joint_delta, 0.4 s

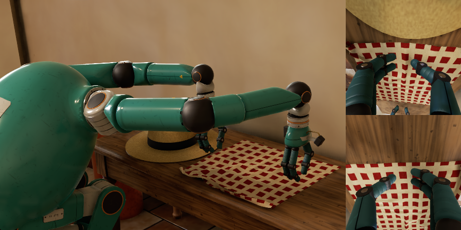R joints -12 100 55 71 -81 87 -13, 489 -655 506, 0 -1 -100, -100 -1 0, 30, tips 0 -24 146, 12 23 147, -12 23 147. L joints 144 -9 -69 39 -91 84 78, 483 -328 506, -6 -20 -98, 100 0 -6, 30, tips 0 24 146, 12 -23 147, -12 -23 146. Torso joints 17. Camera -742 -1545 1243, 62 71 -34, 73 -68 -8

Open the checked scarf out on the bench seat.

R495510461497520462498500t500500500i500500500m500500500 L483498490498493487496499t500500500i500501500m500500500
